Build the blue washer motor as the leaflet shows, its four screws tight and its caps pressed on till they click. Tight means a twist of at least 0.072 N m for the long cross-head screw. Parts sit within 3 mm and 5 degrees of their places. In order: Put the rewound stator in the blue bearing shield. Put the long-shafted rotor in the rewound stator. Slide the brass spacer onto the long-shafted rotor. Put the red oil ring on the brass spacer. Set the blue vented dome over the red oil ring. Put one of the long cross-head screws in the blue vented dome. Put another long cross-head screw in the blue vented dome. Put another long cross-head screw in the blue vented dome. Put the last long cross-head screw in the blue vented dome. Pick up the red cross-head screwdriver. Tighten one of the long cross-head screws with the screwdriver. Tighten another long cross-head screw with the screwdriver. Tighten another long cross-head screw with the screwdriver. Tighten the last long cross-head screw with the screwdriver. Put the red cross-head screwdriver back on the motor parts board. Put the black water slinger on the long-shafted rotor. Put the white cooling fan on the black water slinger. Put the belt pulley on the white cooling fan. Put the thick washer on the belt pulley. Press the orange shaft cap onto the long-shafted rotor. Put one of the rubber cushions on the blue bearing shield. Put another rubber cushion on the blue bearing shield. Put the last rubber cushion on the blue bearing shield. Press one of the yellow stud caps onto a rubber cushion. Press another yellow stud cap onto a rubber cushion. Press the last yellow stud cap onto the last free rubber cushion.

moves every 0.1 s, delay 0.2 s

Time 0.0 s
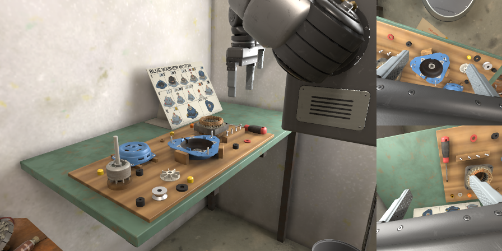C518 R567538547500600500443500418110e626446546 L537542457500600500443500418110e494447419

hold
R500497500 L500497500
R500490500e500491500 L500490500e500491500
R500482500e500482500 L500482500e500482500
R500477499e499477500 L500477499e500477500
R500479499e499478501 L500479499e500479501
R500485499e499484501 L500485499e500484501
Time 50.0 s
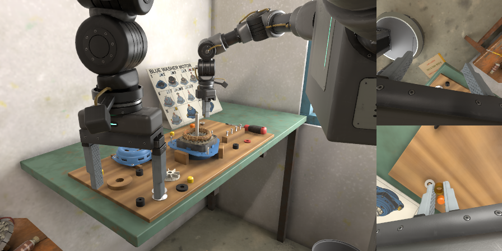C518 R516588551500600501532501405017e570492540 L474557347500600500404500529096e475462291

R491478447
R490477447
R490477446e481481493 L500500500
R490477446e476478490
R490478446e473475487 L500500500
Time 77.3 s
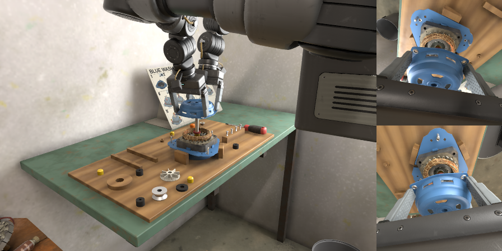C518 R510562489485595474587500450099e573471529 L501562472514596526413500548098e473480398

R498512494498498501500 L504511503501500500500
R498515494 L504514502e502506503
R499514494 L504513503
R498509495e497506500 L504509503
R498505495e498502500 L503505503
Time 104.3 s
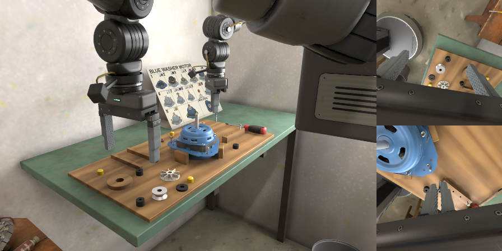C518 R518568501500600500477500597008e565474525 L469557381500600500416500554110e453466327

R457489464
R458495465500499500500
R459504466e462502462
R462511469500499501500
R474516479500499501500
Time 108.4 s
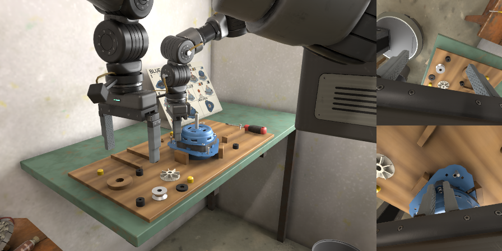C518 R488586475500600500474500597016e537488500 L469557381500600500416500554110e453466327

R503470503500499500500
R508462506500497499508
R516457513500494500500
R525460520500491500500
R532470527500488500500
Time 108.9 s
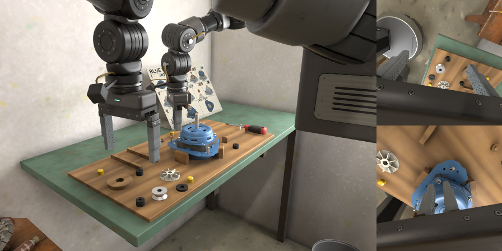C518 R491571478500600500470500595017e541478504 L469557381500600500416500554110e453466327

R537484530500487499500
R539499533500486499500
R540510533500485499500e535500529
R540516534500485499500e535504527
R540519533500485500500e537505526
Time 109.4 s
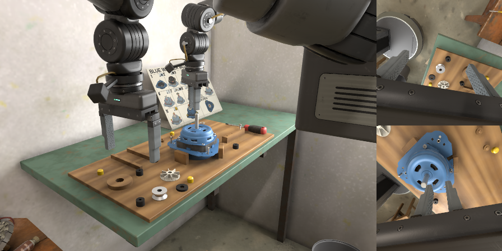C518 R507564491500600500451500587024e558471519 L469557381500600500416500554110e453466327

R540521533500485500500e538509525
R540521533500485500500
R540520533500485499500
R540520533500485500500
R539520532500486500500
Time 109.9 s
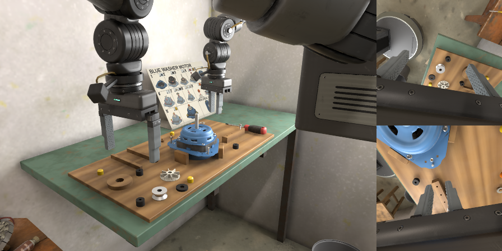C518 R529575510500600500428500569024e578475532 L469557381500600500416500554110e453466327

R539520532500486500500e544520516
R536519529500487500500e542523513
R531516526500489500500e536521509
R522511519500492499500e526514506
R514506512500495500500
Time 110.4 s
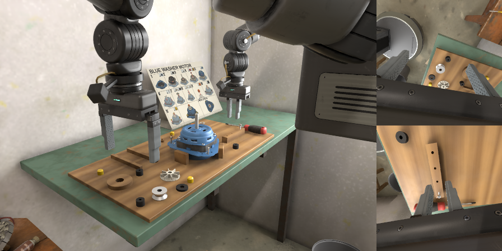C518 R548584525500600500414500551024e599485539 L469557381500600500416500554110e453467327

R506503504500497500500
hold
hold
hold
R500506501
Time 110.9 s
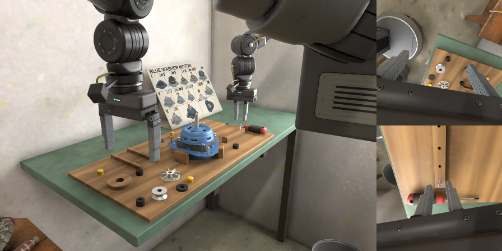C518 R551586528500600500411500546024e603487540 L469557381500600500416500554110e453466327

R500512501
R500516501
R500515500
R500510500
hold
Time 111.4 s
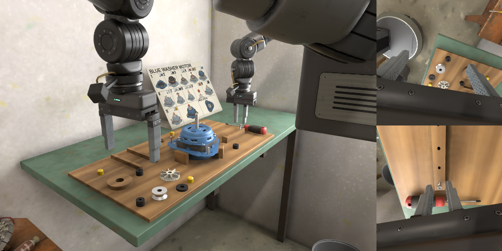C518 R551592529500600500411500546024e602490540 L469557381500600500416500554110e453466327

hold
R500499500501500500493
hold
R500500500500500500500
R501500500500500500493
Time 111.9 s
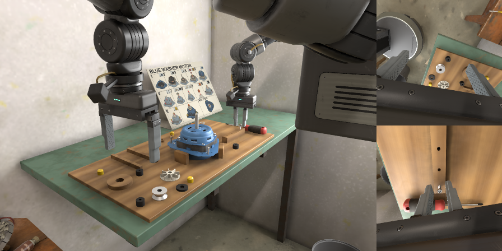C518 R551593529500600501411500546018e601491540 L469557381500600500416500554110e453466327

hold
R500500500500500500497
hold
R500500500500500500497
hold
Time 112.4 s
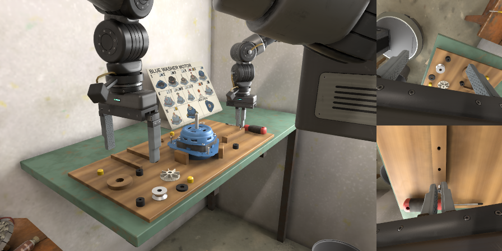C518 R551593529500600500411500546008e601491540 L469557381500600500416500554110e453466327

hold
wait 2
R500494500
R500488500
R500481499
R499476497
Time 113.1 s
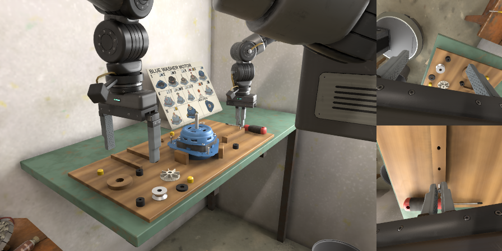C518 R551590529500600500411500546008e602489540 L469557381500600500416500554110e453466327

R491474486500496500500
R483476473500491500500e481483496
R475479462500487500500
R471481456500486499500
R469482453500485499500
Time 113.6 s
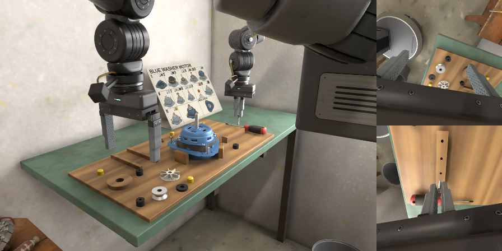C518 R544578517500600501406499534008e596482538 L469557381500600500416500554110e453467327

R470483452500485500500
R470483452499485500500
R471483454499485500500e456484478
R470483454500485500500
R470484453500485500500
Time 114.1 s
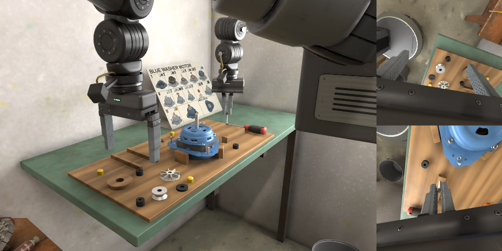C518 R529569493500600500400500508008e573476530 L469557381500600500416500554110e453467327

R470489451500484500500
R469494451499484500500
R470499452499485500500
R472502456500486500500
R480508470500490500500
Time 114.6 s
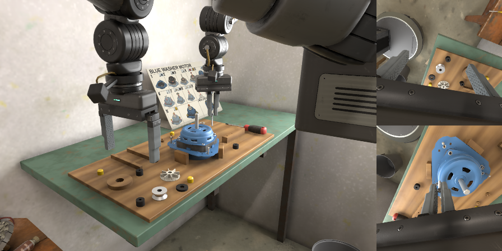C518 R513565469500600500402500481008e551472513 L469557381500600500416500554110e453467327

R490513485500495500500
R498514496
R501510500
R501505501
R500501500500500501500
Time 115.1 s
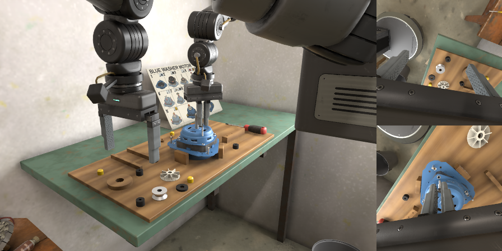C518 R510571463500600500403501474008e543476506 L469557381500600500416500554110e453467327

hold
R500500500
Re500498500
hold
hold
